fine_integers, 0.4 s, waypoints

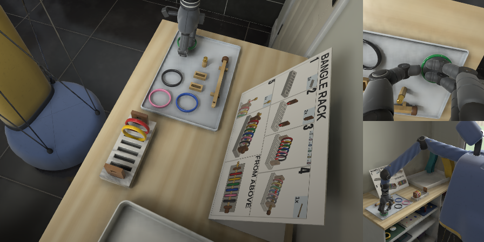R 705 189 17, 0 0 -100, -17 99 0, 8, tips 0 -16 158, 15 14 160, -15 14 160. Base. Camera 900 -469 678, -13 48 -86, 93 36 6
70483,18920,1731,2688,-31280,47,757,0,-1581,15796,1517,1413,15998,-1517,1438,15971,0,0,0

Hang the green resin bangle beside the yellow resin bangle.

70385,18898,3105,2687,-31266,63,0,0,-1428,15679,1517,1174,15895,-1517,1229,15869,0,-2,2
